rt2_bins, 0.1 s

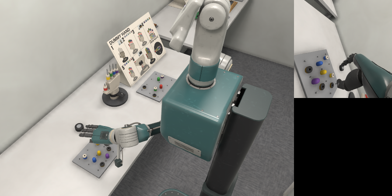R 420 64 868, 37 -33 -87, 87 44 20, 72, tips 15 26 125, 21 86 128, 4 140 114, -16 134 108, -35 118 92. Base. Camera -84 523 1809, 35 -60 -71, -86 -50 0

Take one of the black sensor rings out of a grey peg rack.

0 121 138 123 129 127 132 65 128 128 128 128 128 128 128 128 128 128 128 128 128 128 128 128 128 128
